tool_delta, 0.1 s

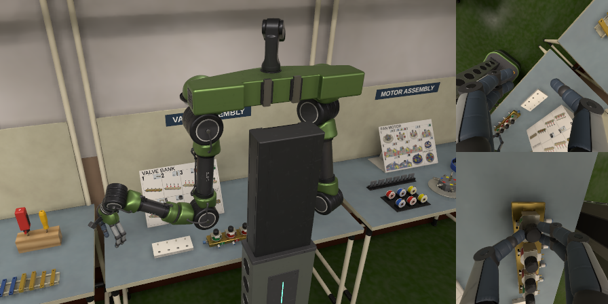R 153 1218 1501, 7 98 -16, 40 -18 -90, 18, tips 0 -18 144, 12 17 146, -12 17 146. L -445 974 1099, 0 100 0, -79 0 61, 60, tips 0 39 145, 12 -38 146, -12 -38 147. Base. Camera 2111, 0 48 88, 100 0 0

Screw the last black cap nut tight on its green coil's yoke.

R500502499500490556485t500522490i500483493m500481492 L500500500500500500501i500501500m500500500 B500500500
